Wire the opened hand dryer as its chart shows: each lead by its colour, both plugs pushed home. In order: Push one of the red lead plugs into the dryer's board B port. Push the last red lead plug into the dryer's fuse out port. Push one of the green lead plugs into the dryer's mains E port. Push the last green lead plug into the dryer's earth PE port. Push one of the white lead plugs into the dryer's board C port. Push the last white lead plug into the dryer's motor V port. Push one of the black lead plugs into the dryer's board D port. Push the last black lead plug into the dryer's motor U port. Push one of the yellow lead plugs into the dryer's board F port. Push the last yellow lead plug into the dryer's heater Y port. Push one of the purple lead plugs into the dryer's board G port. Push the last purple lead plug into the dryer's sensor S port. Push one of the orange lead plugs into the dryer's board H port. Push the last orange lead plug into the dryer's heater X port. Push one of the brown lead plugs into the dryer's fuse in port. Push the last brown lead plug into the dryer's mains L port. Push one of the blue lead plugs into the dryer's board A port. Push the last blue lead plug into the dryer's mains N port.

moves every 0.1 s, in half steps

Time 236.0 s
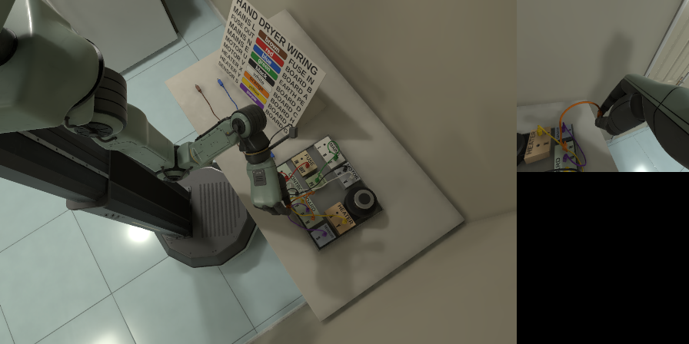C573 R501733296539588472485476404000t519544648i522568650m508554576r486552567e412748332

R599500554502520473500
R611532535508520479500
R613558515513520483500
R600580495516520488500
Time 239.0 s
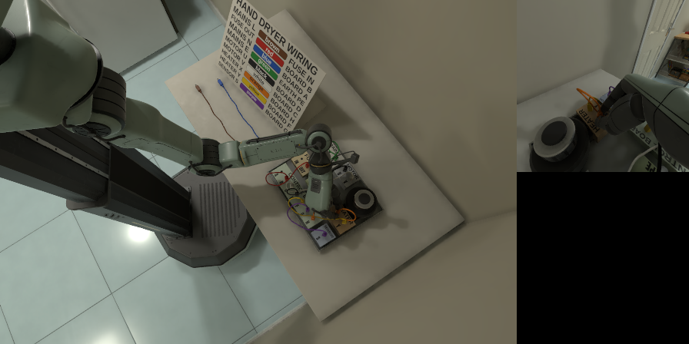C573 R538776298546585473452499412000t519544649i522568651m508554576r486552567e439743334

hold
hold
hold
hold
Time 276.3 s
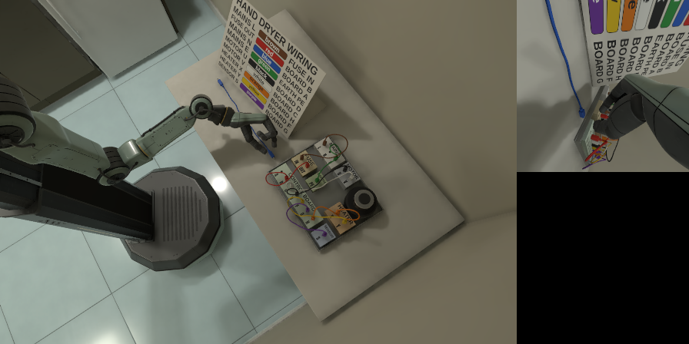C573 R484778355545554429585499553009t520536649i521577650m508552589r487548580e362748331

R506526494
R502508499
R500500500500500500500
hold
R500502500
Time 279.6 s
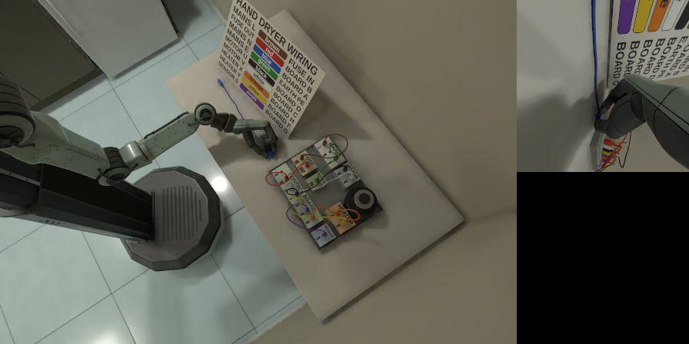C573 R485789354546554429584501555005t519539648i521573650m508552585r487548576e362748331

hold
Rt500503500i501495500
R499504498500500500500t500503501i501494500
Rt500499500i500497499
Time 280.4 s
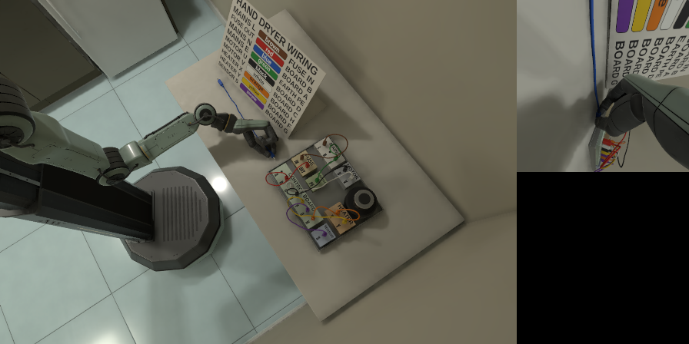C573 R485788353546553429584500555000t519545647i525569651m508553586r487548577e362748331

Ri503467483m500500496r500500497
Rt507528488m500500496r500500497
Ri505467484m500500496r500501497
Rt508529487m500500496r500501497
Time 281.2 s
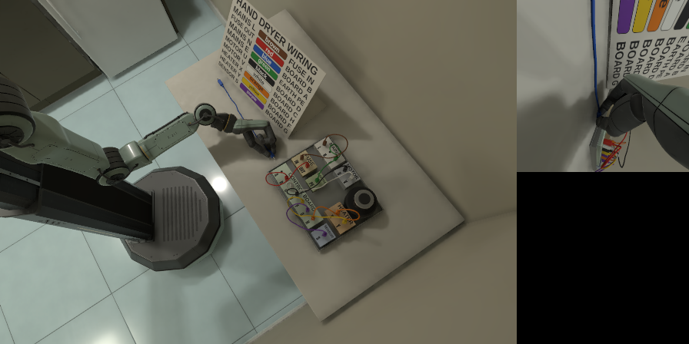C573 R485788354546553429584500555000t517545647i522569650m508553578r487550570e362748331

R499488498m500501498r500501498
R494468499502502499500
R486450504510506494500t508524491i504472488r500502499
R473440510521512489500t507516495i502479492m500501498r500502499
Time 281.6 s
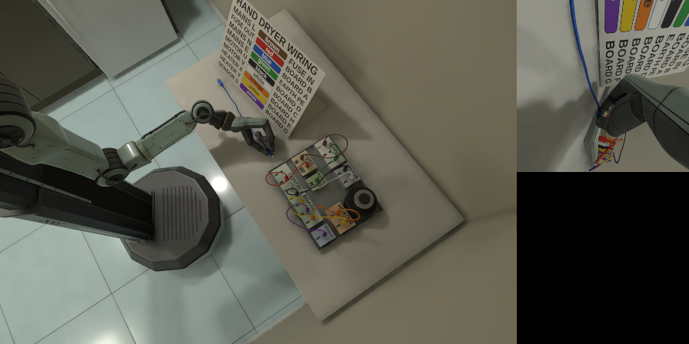C573 R484784354546554430584498554000t518545647i523569650m508554576r487551567e360748330

R462434507531518486500t507513496i502483493
R460426499536520482500t506518494i503480492m500500499
R464420491537522480500t505522492i504477491m500499501r500499500
R470412486537524477500t504526489i505475489
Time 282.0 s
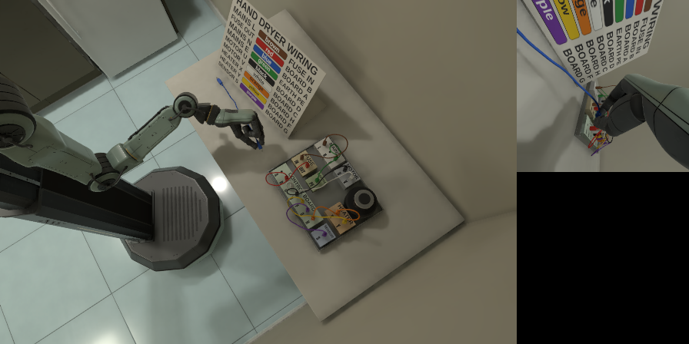C573 R475767355545566440589473537000t521543648i522568650m508554575r487553567e354749326

R477406486538526474500t504529488i505472487
R485404491539526476500t504532486i506469485
R492402491543524474500
R496400490543524471500
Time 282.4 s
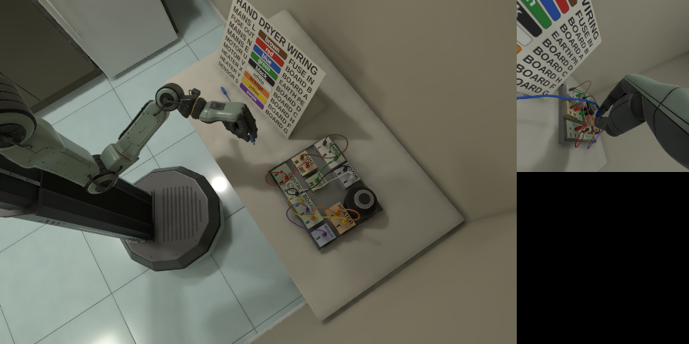C573 R471746353549574454586449508000t521544648i522568650m508554575r487552567e353748325

R502404485542524469500t505531486
R507408477538524467500
R508420474533522470500
R505432474526520474500
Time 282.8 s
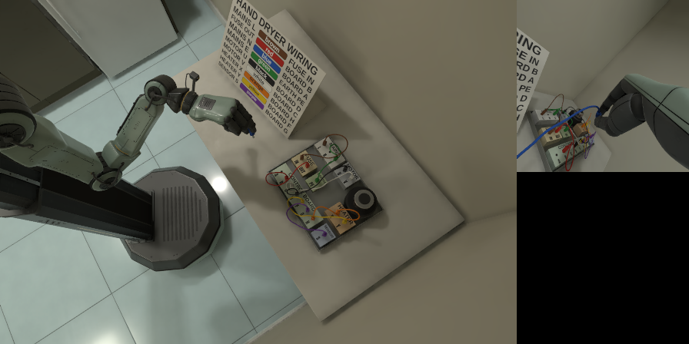C573 R472726349559574468570433476000t521544648i522568650m508554575r487552567e356749327

R503446475521518477500t504529488i505470486
R501454478520516479500t505529487
R501460478518514480500
R500464477518514480500t504522491i504477490m500501499
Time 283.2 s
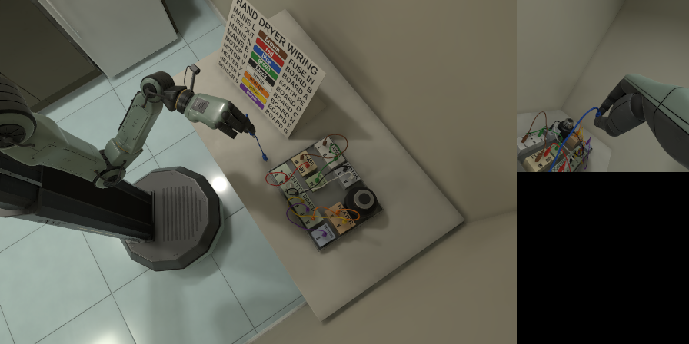C573 R473715344567568472555428457000t521544648i522568650m508554575r487552567e359748329

R499466475518516480500t503515495i502484494r500501499
R497470472520516479500t503513496i500485494
R491476463525520473500i496484493r499500500
R482478455531524469500i500485494m500499501r500499501
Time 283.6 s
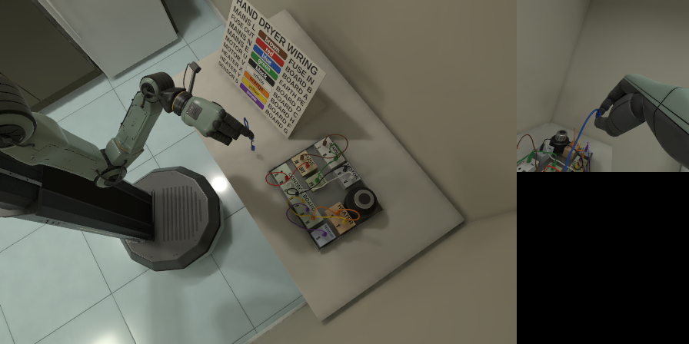C573 R473709339574562473539428442000t520543648i523568650m508555574r487553566e359748329

R473482448528526469500t505517494i502484494
R465486444526526470500t505521493i503482493
R457486437524528471500t505524491i504479491
R448486431521530473500t504527489i504475489
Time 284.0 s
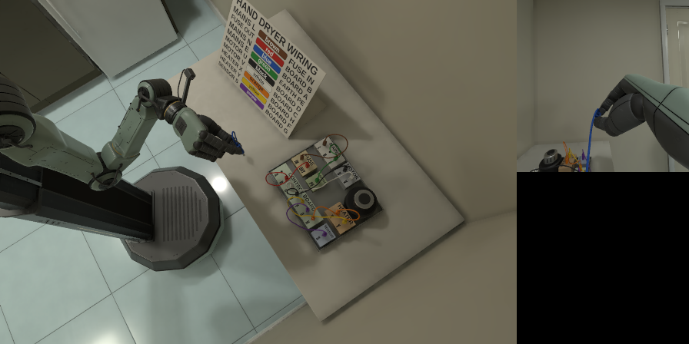C573 R465704325583547469506439421000t521543648i523568650m508554575r486552567e355749327

R442492428522530475500t504529488i504472487
R441500426525532475500t505532486i505469485
R447514429530532477500
R452528433536532478500
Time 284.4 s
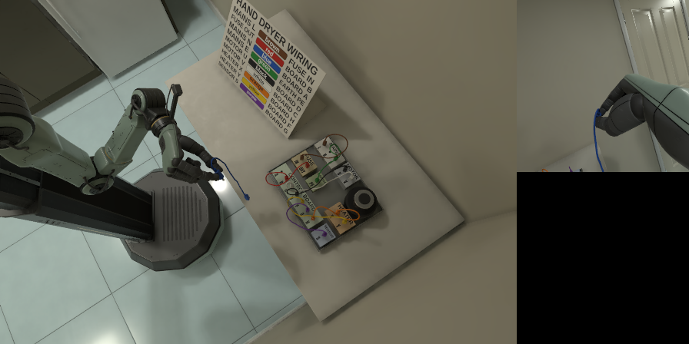C573 R453704309583538459476457413000t520544648i522568650m508554575r486552567e350748323

R455542446538532481500
R459552457539530483500
R469562472537526487500t503532486i506467484
R477572489535522492500
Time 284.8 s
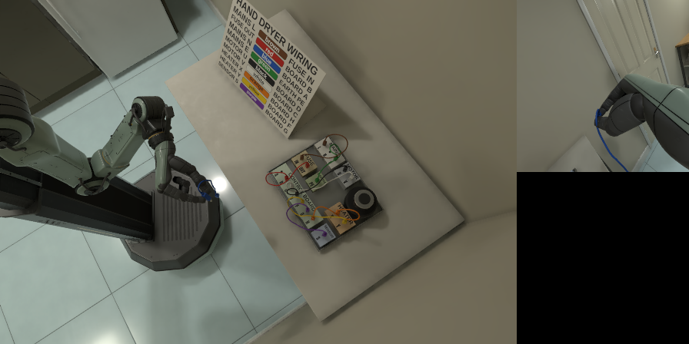C573 R444715299579539453454488412000t520544648i522568650m508554575r486552567e347748323

R490578511531514500500
R503580528525506506500
R519578542520496514500
R530574552516490518500
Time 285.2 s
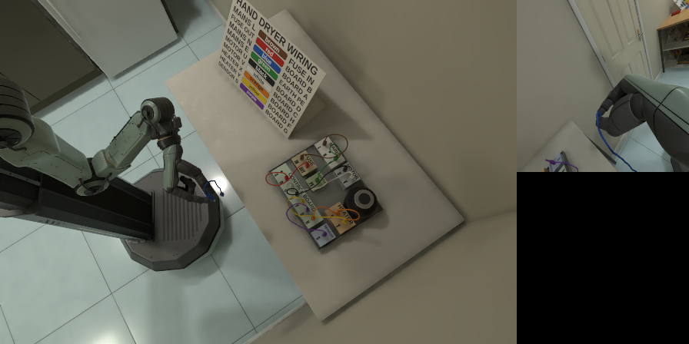C573 R444732304576549457449503414000t517544648i523567650m508554575r486552567e348748323

R541570564513484520500
R555564574509478523500
R570546576505476523500
R584524573503476520500
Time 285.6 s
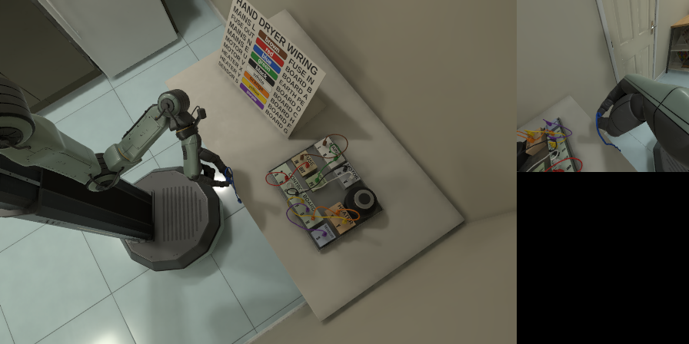C573 R456746320572563470461501408000t516544648i523567650m508554575r486552567e357749327

R597512562500476519500
R603510549499474517500
R605528537501476521500
R598552526503478524500
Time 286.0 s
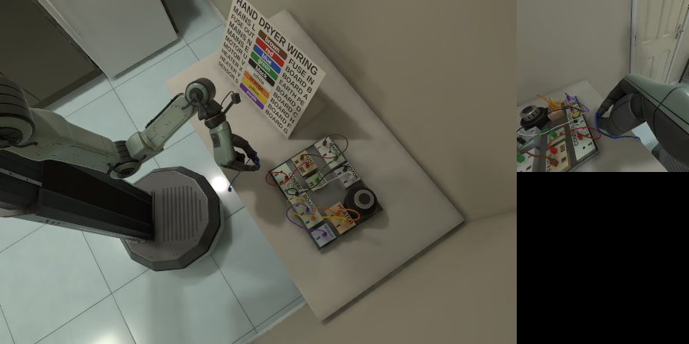C573 R478751332566573482477496403000t516544648i523567650m508554575r486552567e374747336

R585566516506482522500
R565570507507486519500
R543568502507490515500
R525564499506494510500
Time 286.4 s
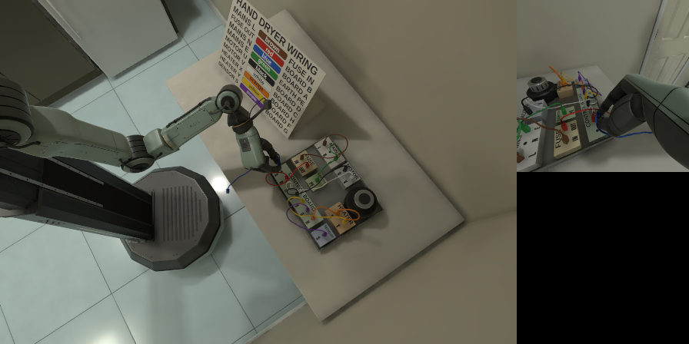C573 R492767335555583491487498401000t516544648i523567650m508554575r486552567e384744339

R511550498
R502536499501498502500
R499520498t507530487i504469485
Rt506523492i503476490m500501499r500501499
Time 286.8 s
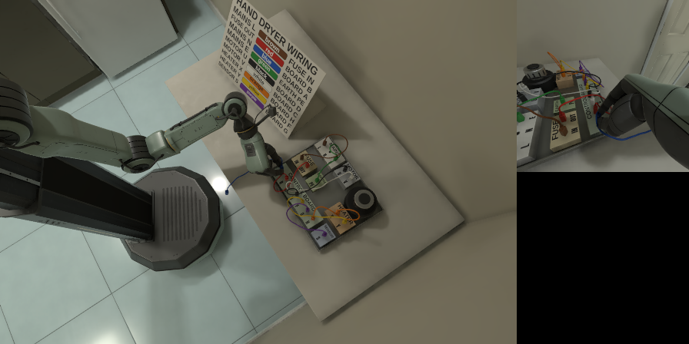C573 R494776335553585493489499401000t516544648i523567650m508554575r486552567e385744338

Rt505516495i501483494
R500500500t505515496i501484494
hold
R500500500502500499500m500499501r500499501
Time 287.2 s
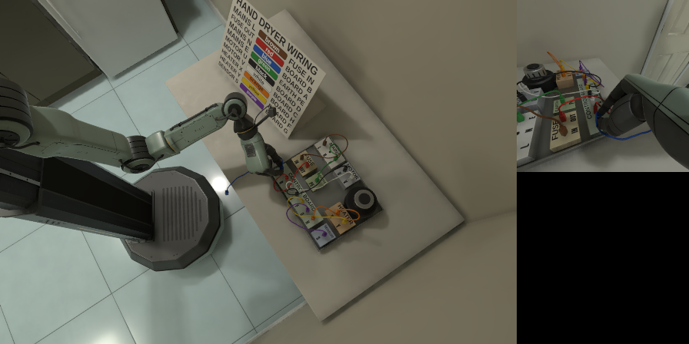C573 R494776335553585493489499401000t516543648i522567650m508555574r486553566e385744338

R498500497512500500500
R498502492523500500500
R498504492520500497500
R497506495
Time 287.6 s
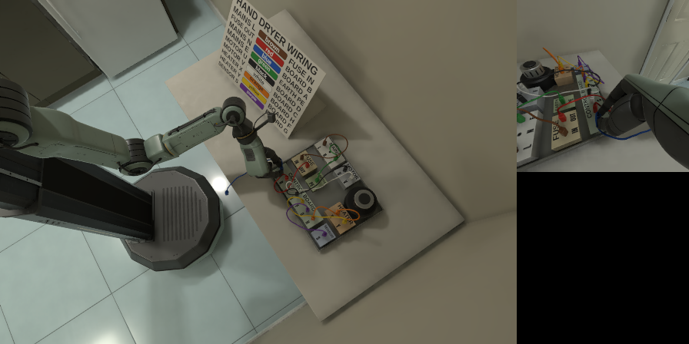C573 R493776334554584504489511401000t516543648i522567650m508554575r486552567e383745336

R497508499
R499510503
R499510503
R498512501t505518494i503482493
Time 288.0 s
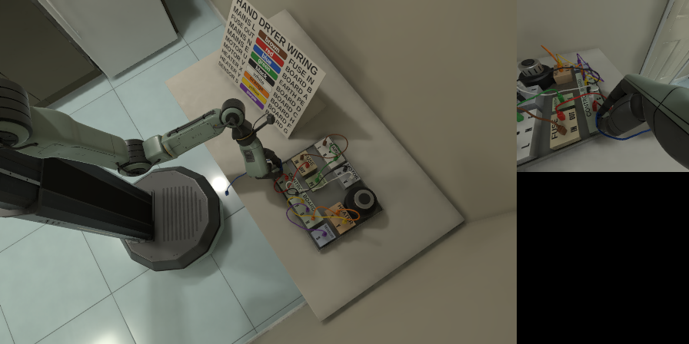C573 R493778334554584504489511401000t516542649i522567650m508554575r486552567e382745336

R499514498t506522493i504479492
R500516500t506525491i505476490
R500518500t506529489i505473488
R503520501t506532487i506470486
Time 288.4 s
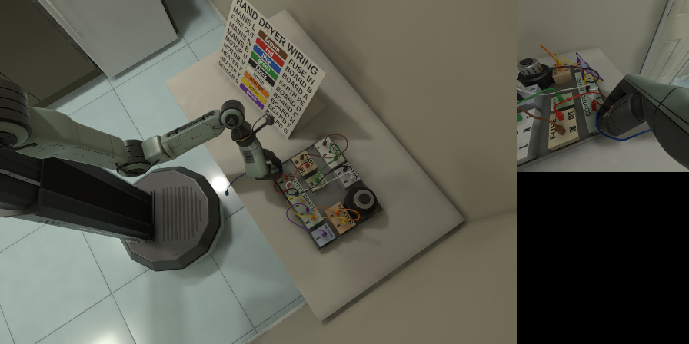C573 R493779334555584504489512401000t517542649i522566650m508554575r486552567e382745335

R503524501t507535485i507467484
R503498501
hold
Rt507535485i507467483
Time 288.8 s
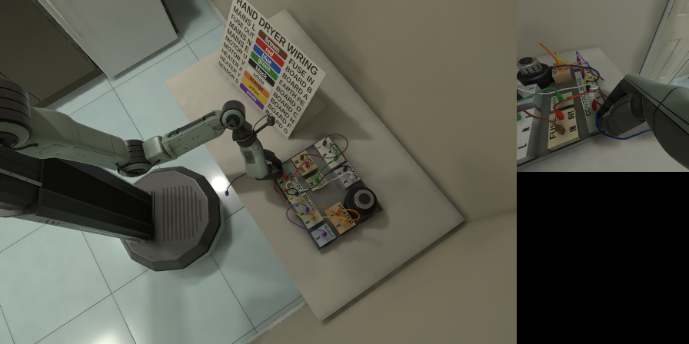C573 R493779334554584504489512401000t516543649i522566650m508554575r486552567e382745336

hold
hold
hold
R498498501t507532487i506470486m500500501r500500501
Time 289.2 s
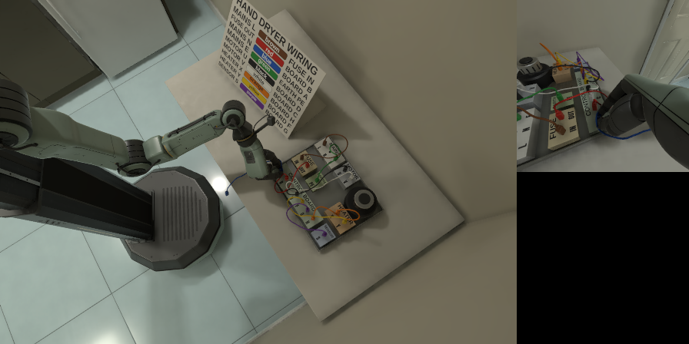C573 R493779334554584504489511401000t515543649i522566650m508554575r486552567e382745336

Rt506517494i503485493m500501504r500498505
Rt505500499i500503499m500500508r500497508
Rt504494500i499509500m500499508r500498507
Rt504493500i498510500r500499507
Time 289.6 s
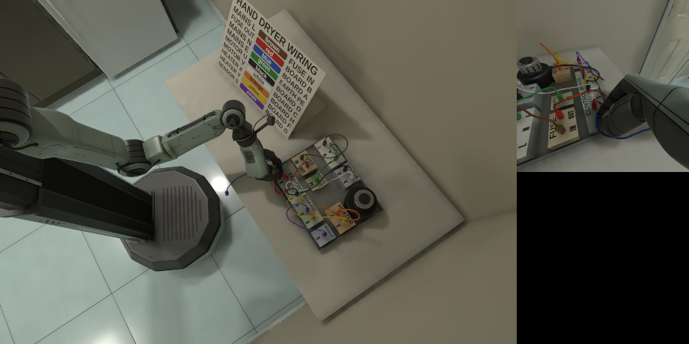C573 R493779334554584504489511401000t517542648i522569650m508554581r487549573e382745336

Rt503493500i498509500m500500503r500500506
Rt501495500i499504500m500500503
Ri500500501r500500502
R497490499t500497501m500500503
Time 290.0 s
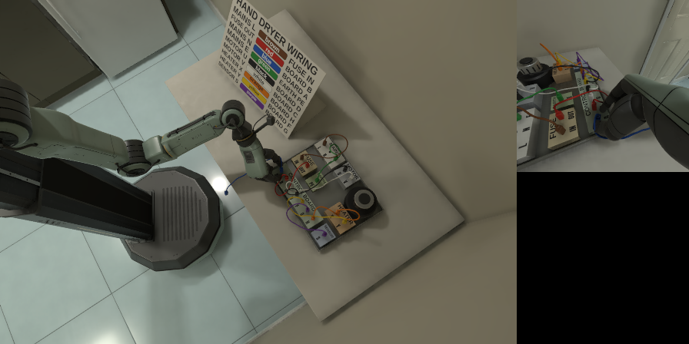C573 R493779334554584504489512401011t520535648i520578650m508553587r487549580e382745336

R489472497t500498501i500498500
R477452497m500500502
R467436499499498498500
R450432498500496496500t500501500
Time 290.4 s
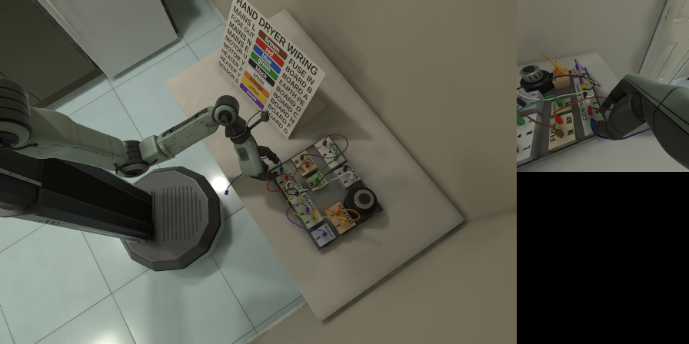C573 R488769333555584504490511401012t520534649i521575650m508553589r487549580e379746335

R425436497499492491500t499502500
R420438481503486489500
R435440451509478495500t499502500
R459436429511472498500
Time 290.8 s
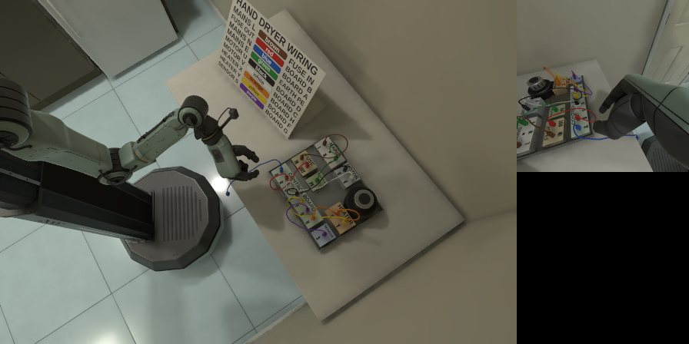C573 R473755329558580513501515401010t519536649i521576650m508553589r487549580e364748329

R483430423506470494500
R501430429499474491500
R510432435496484490500
R513438445495492489500
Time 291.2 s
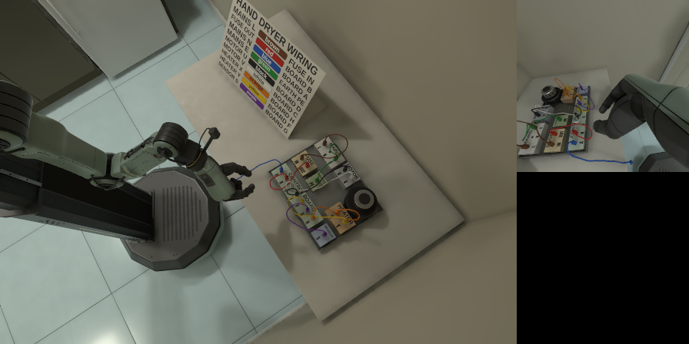C573 R471741315558577525520517403009t519536649i521576650m508553589r487549580e362748327

R514450458495494489500
R511464472496496490500
R504482488499500494500
hold
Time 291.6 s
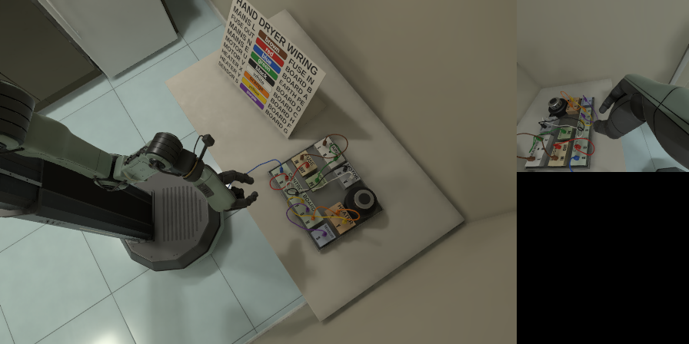C573 R474731307563573526525513404009t519536649i521576650m508553589r487549580e366748326

hold
R500500500
hold
B505500505
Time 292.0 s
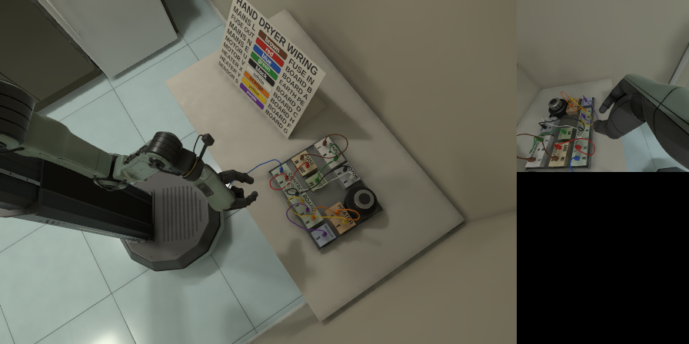C573 R474731307563573526525512404009t519536649i521576650m508553589r487549580e366748326

B514500516
B525501530
R508504505 B536501541
B544502548
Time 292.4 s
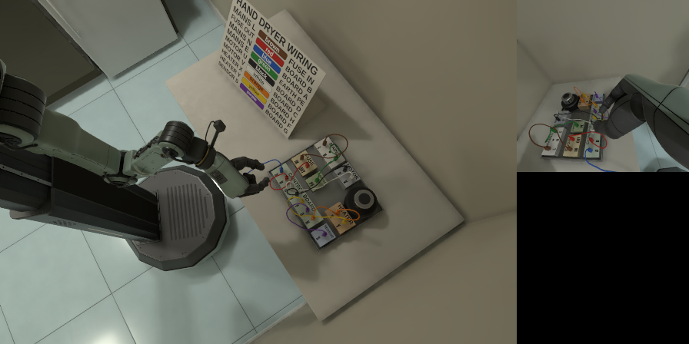C573 R482731317562573530531513406009t519536649i521576650m508553589r487549580e375748330

B548502555
B550503558
B549503556
B545502550
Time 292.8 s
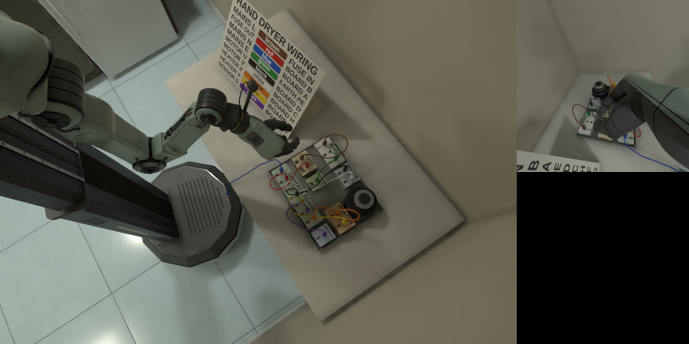C573 R505731349554573541548513413009t519536649i521576650m508553589r487549580e395748340

B538502542
B529501533
B518501519
B507500507
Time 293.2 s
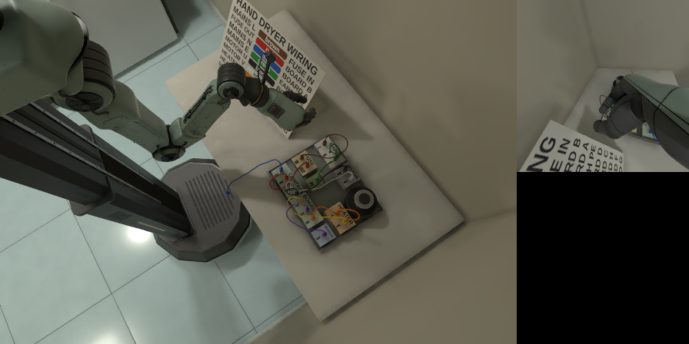C573 R515732369550574546557512418009t519536649i521576650m508553589r487549580e407748348

R494496494
hold
hold
hold
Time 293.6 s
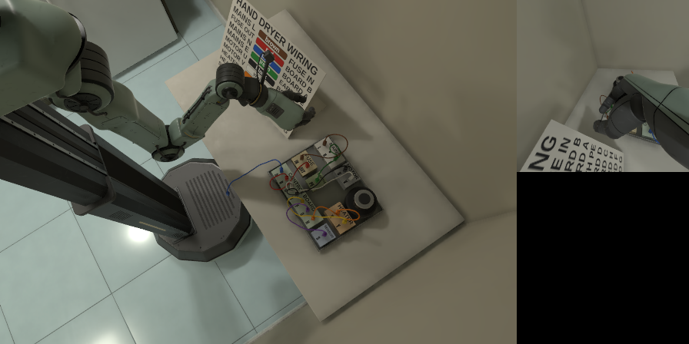C573 R515731368550573546557512419009t519536649i521576650m508553589r487549580e407748348

hold
R500500500
hold
hold
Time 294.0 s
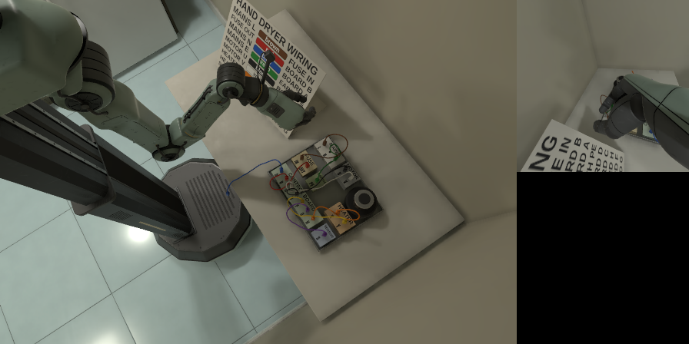C573 R515731368550573546557512419009t519536649i521576650m508553589r487549580e407748348

hold
R498504482498498504500
R495506461497494507500
R489508441495490508500
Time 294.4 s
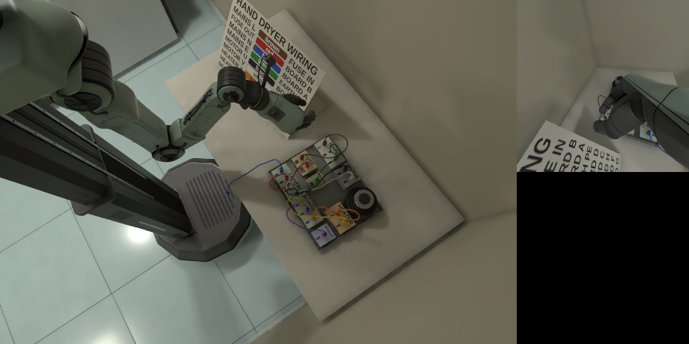C573 R514732364547575546558513420009t519536649i521576650m508553589r487549580e407748347

R487510428494486509500
R483510419494486509500
R479508417494486509500
R474508420493486507500
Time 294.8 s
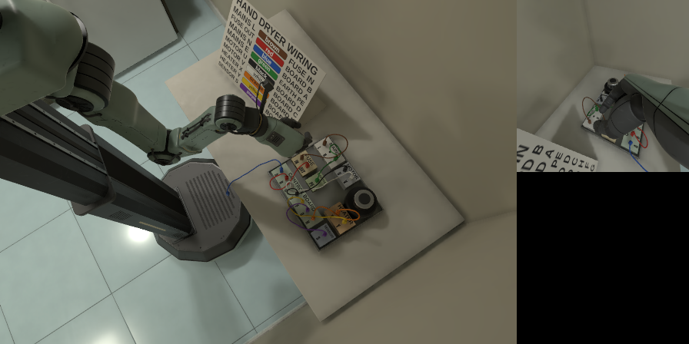C573 R511734349538579548565514425009t519536649i521576650m508553589r487549580e406748345

R468508421495488503500
R462510423497488502500
R455514427497488502500
R446526432497488502500
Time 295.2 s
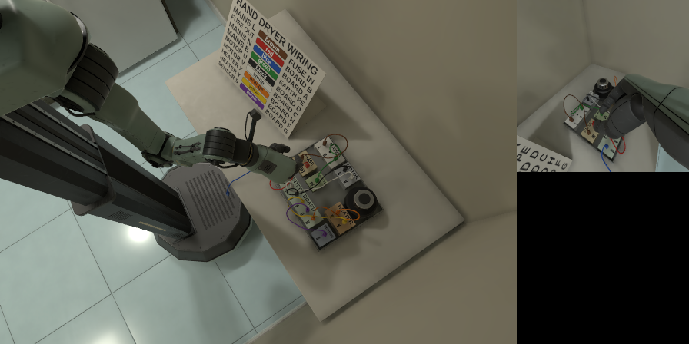C573 R501737330530582549573513433009t519536649i521576650m508553589r487549580e402748344

R441536438497488502500
R430542447495490503500
R420546458494490501500
R415554465494488501500
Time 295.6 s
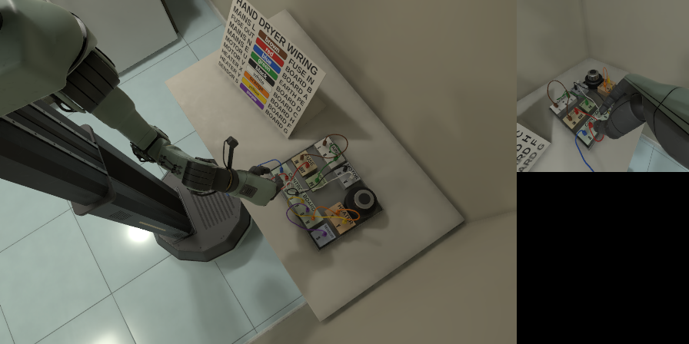C573 R486746318525583549579512439009t519536649i521576650m508553589r487549580e392748350

R413564473497488502500
R415574480497490502500
R421578485496492500500
R426576487497492499500
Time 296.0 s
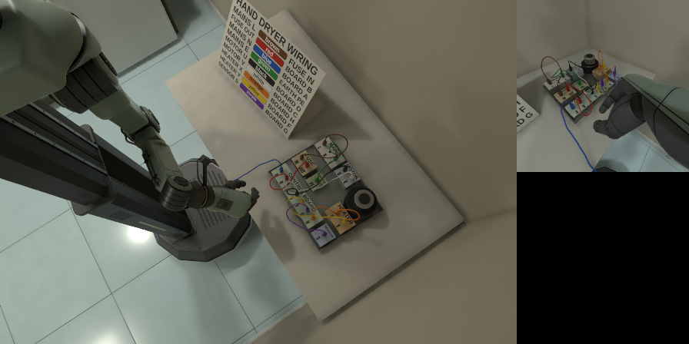C573 R469759313522584549583510445009t519536649i521576650m508553589r487549580e385746366

R430578485498492497500
R433582483498492497500
R436582483498492497500
R436580488497492495500
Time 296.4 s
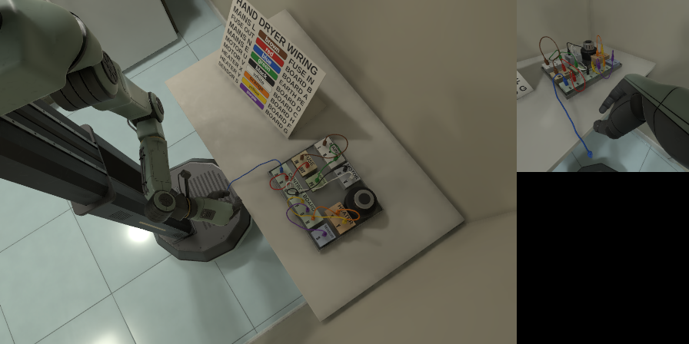C573 R452778310523584549587506450009t519536649i521576650m508553589r487549580e390744376

R435578493495494496500
R441574496495496496500
R451566497496498498500
R467558499496500500500
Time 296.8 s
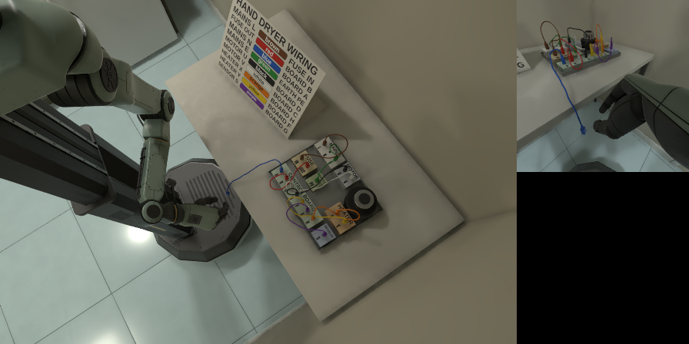C573 R439794309527584547588499452009t519536649i521576650m508553589r487549580e398743378

R482544502
R491524501499500503500
R497508499
hold
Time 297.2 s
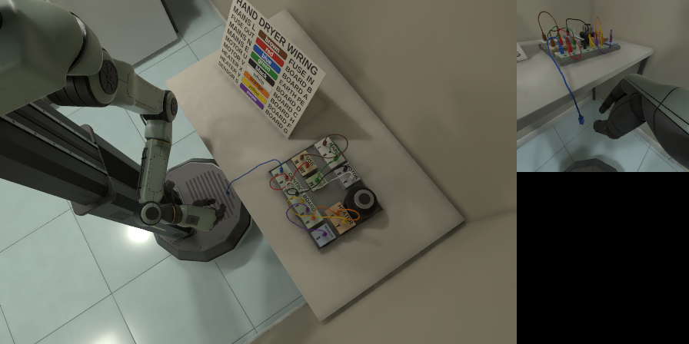C573 R437800309527585546588499452009t519536649i521576650m508553589r487549580e400743378

hold
R502504515497498507500
R507512531495494510500
R519514538494492513500
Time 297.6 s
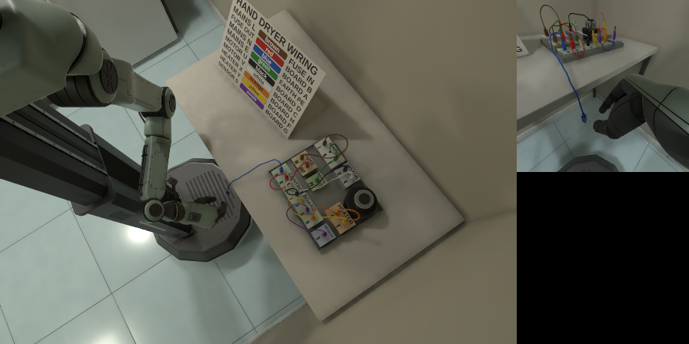C573 R437802312522586545589502454009t519536649i521576650m508553589r487549580e398742381

R529510536495492515500
R528516530495494510500
R522532524496496505500
R514540519
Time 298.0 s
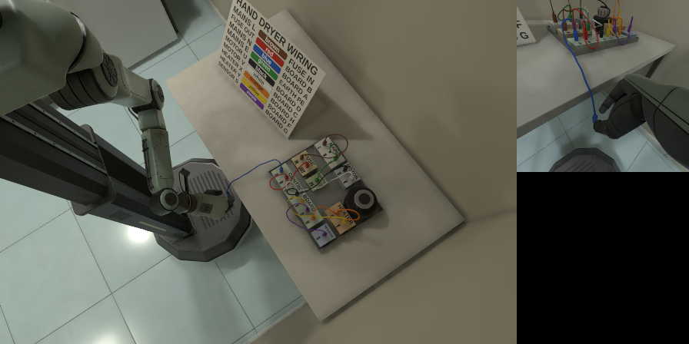C573 R443807319512589543590508458009t519536649i521576650m508553589r487549580e389740385

R508534516
R502520511t500504500i500496500
R500508504t500506500i500495500
Ri501495500
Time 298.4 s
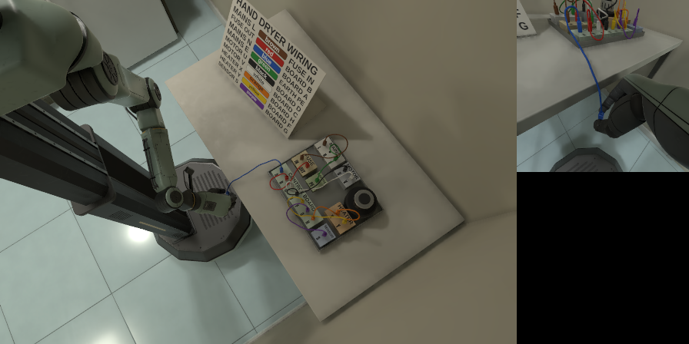C573 R444812321512589543590508458005t519539649i521573650m508553589r487549580e387740386

Rt500505500i501494500
Rt500505500i501495500
R500500500t501506498i501494498r500500499
Rt502519493i503482493m500499497r500500497
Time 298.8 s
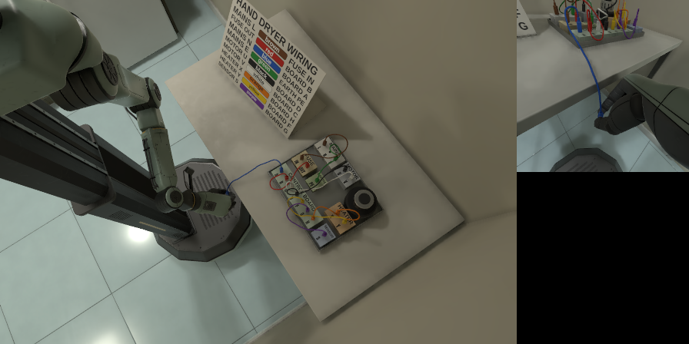C573 R444812321512589543590508458000t519542649i522570651m508553589r487549580e387740386

Rt504530487i505471486m500500496r500500496
Rt504533485i506469484
Ri506467484m500500496r500500497
Rm500500496r500500497
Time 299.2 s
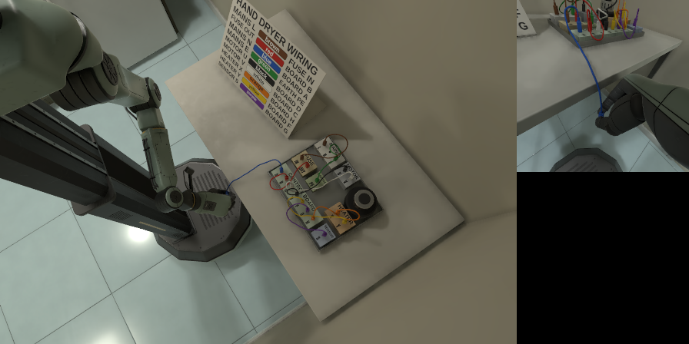C573 R444812321512589543590508458000t518545648i522568650m508553585r487549576e387740386

Rt506532486r500500497
Rt507532486m500500496r500501497
Rm500500496r500501497
hold
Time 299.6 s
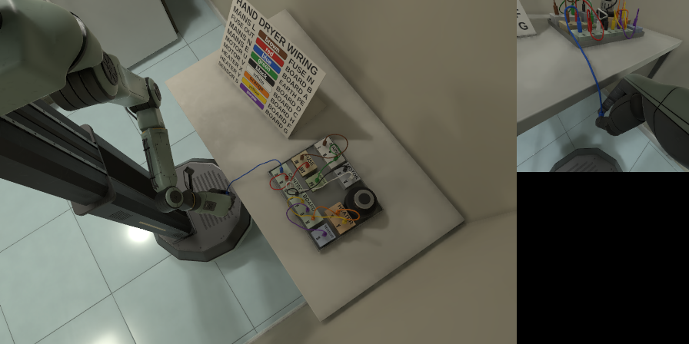C573 R444812321512589543590508458000t518545648i522569650m508553580r487549572e387740386

R499488498m500500497r500501497
R496468498
R490450492495496503500i506468484m500501498r500501497
R480440482485488507500
